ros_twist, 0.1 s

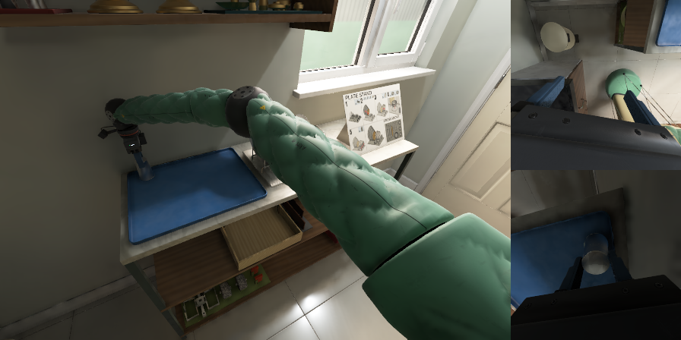R 900 299 84, 0 0 -100, 97 26 0, 46. L 444 529 309, 0 0 -100, 0 -100 0, 110. Base. Camera 146 -9 571, 77 -17 -62, -21 -98 1

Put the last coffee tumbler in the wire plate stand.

right_twist: {linear: {x: -0.005, y: 0.002, z: 0.000}, angular: {x: 0.02, y: 0.00, z: -0.01}}
right_gripper: {position: 0.036}
left_twist: {linear: {x: 0.000, y: 0.000, z: 0.000}, angular: {x: 0.00, y: 0.00, z: 0.00}}
left_gripper: {position: 0.110}
cmd_vel: {linear: {x: 0.000, y: 0.000}, angular: {z: 0.00}}
